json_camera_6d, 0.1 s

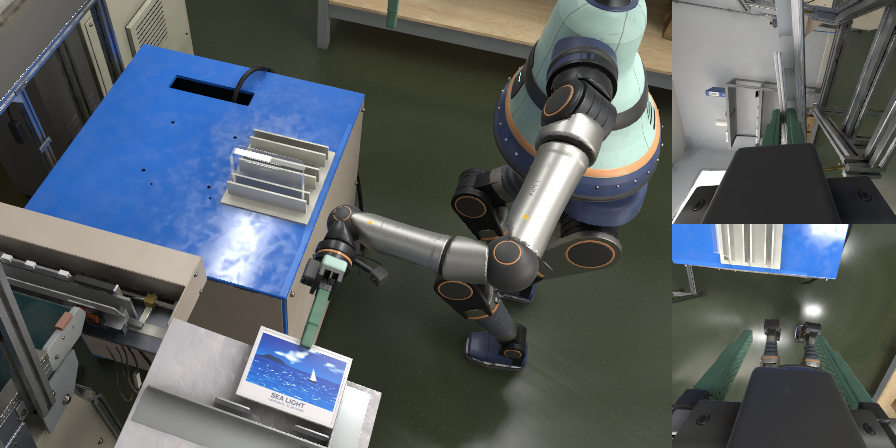R 113 -403 1242, -4 59 81, 28 -77 58, 80. L -46 184 1044, -28 81 -52, -23 47 85, 6. Camera 1172, 4 -59 -81
{"right": {"position": [0.113, -0.403, 1.242], "rotation": [-0.959, -0.248, 0.139, 0.282, -0.767, 0.576], "gripper": 0.080}, "left": {"position": [-0.046, 0.184, 1.044], "rotation": [-0.932, -0.358, -0.051, -0.226, 0.467, 0.855], "gripper": 0.006}}

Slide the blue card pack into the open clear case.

{"right": {"position": [0.113, -0.403, 1.242], "rotation": [-0.959, -0.248, 0.139, 0.282, -0.767, 0.576], "gripper": 0.080}, "left": {"position": [-0.046, 0.169, 1.038], "rotation": [-0.934, -0.355, -0.046, -0.215, 0.454, 0.865], "gripper": 0.000}}
